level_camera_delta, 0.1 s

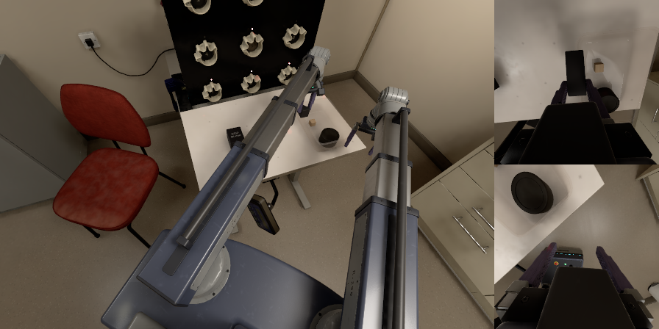R 431 687 525, 0 100 0, 90 0 -44, 80. L 251 687 741, 0 100 0, 96 0 29, 35. Camera 1534, 0 84 55, 100 0 0

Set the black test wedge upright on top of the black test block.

R500500500500500500500 L392499479500500501490
